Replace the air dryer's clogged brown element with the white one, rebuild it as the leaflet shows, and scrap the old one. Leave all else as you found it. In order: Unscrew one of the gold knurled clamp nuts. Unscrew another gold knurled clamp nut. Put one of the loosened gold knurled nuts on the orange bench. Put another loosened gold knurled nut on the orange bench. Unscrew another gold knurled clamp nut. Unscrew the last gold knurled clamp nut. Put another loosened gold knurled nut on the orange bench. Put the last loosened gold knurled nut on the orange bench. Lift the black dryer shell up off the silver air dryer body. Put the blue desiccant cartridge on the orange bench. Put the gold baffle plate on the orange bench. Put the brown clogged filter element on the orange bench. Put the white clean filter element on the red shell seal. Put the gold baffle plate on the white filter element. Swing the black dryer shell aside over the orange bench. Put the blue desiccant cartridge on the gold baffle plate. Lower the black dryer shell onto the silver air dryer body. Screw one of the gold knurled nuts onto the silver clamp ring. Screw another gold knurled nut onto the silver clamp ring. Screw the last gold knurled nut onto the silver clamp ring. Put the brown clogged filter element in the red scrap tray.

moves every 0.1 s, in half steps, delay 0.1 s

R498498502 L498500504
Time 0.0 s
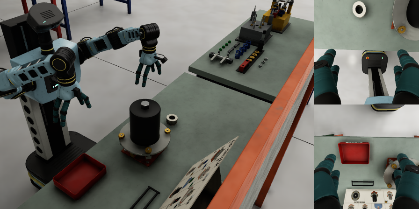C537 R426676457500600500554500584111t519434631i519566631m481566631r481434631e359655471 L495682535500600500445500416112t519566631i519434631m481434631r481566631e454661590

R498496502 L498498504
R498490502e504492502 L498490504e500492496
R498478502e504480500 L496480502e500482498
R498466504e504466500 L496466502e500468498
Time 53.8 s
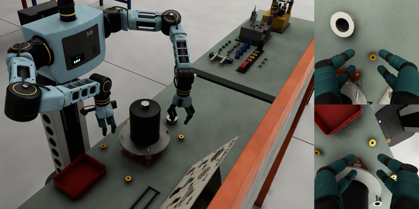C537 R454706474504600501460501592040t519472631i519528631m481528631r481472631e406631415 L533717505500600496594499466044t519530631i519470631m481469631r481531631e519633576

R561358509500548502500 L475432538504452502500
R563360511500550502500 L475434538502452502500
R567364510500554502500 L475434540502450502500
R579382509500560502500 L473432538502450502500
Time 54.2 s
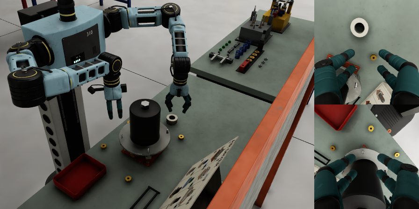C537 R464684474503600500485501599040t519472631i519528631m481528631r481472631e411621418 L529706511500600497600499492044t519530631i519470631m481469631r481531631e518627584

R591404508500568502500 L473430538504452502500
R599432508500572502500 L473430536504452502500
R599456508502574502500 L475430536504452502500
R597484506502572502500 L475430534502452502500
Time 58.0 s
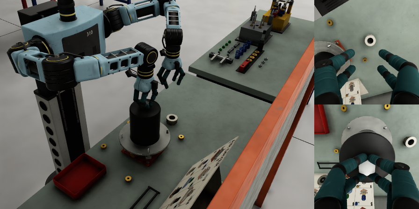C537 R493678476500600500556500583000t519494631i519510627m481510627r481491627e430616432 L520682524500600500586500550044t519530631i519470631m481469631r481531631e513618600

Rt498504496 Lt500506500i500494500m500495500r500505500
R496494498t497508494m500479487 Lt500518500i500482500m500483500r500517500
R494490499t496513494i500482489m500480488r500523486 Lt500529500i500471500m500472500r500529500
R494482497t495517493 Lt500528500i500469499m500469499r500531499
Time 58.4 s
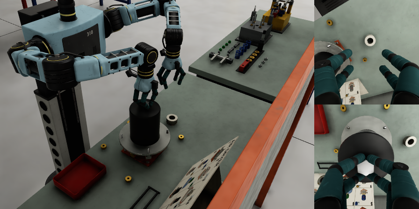C537 R493678476500600499556500583002t519490630i519508627m481508627r481490628e430616432 L520682524500600500586500550064t519541632i519461632m481461632r481539632e513618600

R494476499 Lt500520499i500478499m500478499r500522499
R494466499 Lr500512499
R494452500t499507498
R496424502t499511496
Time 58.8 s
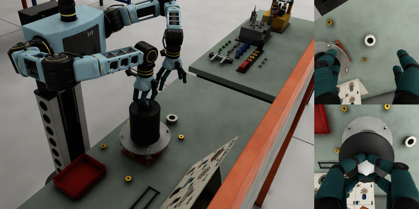C537 R493676476500600500556500583002t519491631i519509627m481508627r481490627e430616432 L521682524500600500586500550112t519566631i519435631m481435631r481565631e513618600

R498394504t499514494
R498358504t498518492 L496498500
R496342504t497520489
R496336500t496522487e495434531
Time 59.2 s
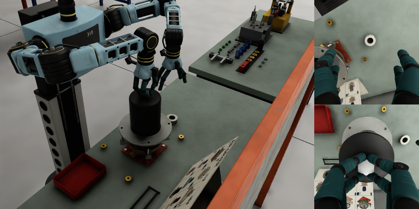C537 R493661476500600500556500583001t520492631i519509627m481508627r481490628e429611433 L521682524500600500586500550112t519566631i519434631m481434631r481566631e513618600

R490338497500500500500e485422537 L494498497
R474352474e462412527 L480494474e507486467
R454374450t498502498e435414509 L465490445
R429414418t498504497e414442475 L447484412
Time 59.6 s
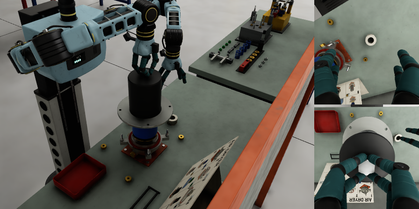C537 R492638474500600500556500583001t520493631i519510627m481509627r481491627e427599437 L520681522500600500586500550112t519566631i519434631m481434631r481566631e514618599

R413448397t497506496e402474450 L434482387
R404476384t496510495e398500436 L424482378
R402488382t495514493i500483490e398516436 L421482376
R402494384t495518491e397526440 L420480380
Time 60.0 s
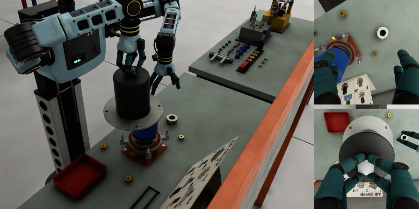C537 R479630458501600500556499583002t519490631i519509627m481508627r481490628e412592431 L510679505500600501586499550112t519566631i519434631m481434631r481566631e516613583

R400494386e397532446 L422482382
R400492386e398538452 L426494384
R400490384e403538462 L433516389
R407490395t499506498e413538471 L446548410
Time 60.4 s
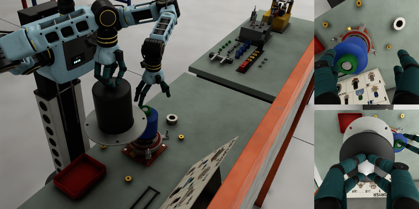C537 R464631440501600500556499583001t519491631i519509627m481508627r481490628e395597422 L499677486500600501586499551112t519566631i519434631m481434631r481566631e514611563

R420490410t499509497e430532480 L463574437
R447490444t499512495e455522490 L479578466
R472490474t498516493e480510496 L491570489
Rt496518491e494504499 L498556502
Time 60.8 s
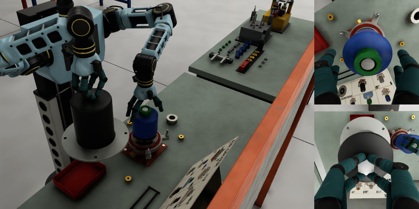C537 R453631425501600500556499583002t520491631i519509628m481508627r481490628e382603417 L493688475500600501586499550112t519566631i519434631m481434631r481566631e510615549

Rt495520489 L499542506
L499526506
hold
Rt499504497
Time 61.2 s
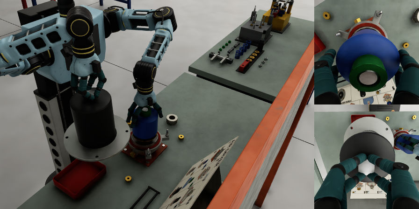C537 R452631425500600500556500583001t519492631i519510628m481509627r481491628e381603417 L493694475500600500586500550112t519566631i519434631m481434631r481566631e510619547

R496488504t498506496
Rt497508495 Lt500499501
Rt496512493 L498500504r500499500
Rt496516492 Lt500498501
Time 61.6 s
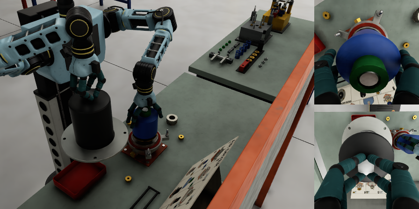C537 R452631425500600500556500583002t520491631i519509627m481508627r481491628e381604417 L493694475500600500586499550112t519567631i519434631m481434631r481567631e510619547

Rt495519490 Lr500498500
R499488506 Lt500497501
R499488510
Rt499505499 Lr500499501
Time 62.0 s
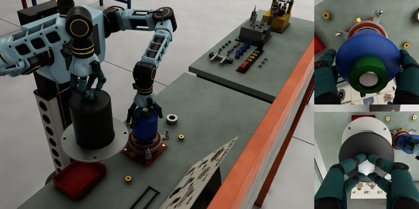C537 R452631425500600500556500583001t519492631i519510628m481509627r481491628e381604417 L493695475500600500586499550112t519567631i519434631m481434631r481566631e510619547

Rt499508498
Rt499511496
Rt497515494 Lt500497501
Rt496517491
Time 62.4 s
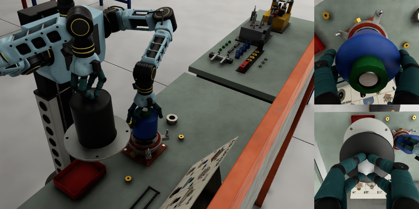C537 R452631426500600500556500583002t520492632i519510628m481508627r481491628e381603417 L493695475500600500586499550112t519567631i519434631m481434631r481566631e510619547

Rt495519489
hold
Rt499503498 Li500502500m500503500
Rt498504497 Lt500499500i500512500m500513500
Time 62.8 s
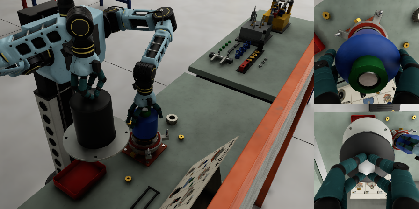C537 R452631426500600500556500583001t519493631i519510628m481509627r481491627e381603417 L493695475500600500586499550112t519566631i519434631m481434631r481566631e510619547

Rt497507495 Lr500499500
Rt496511493 Lt500500501i500511500m500512500r500500499
Rt496514492 Lt500486504i500515503m500516503r500479505
Rt495517491i500483490 Lt500462505i500545500m500545498r500445503
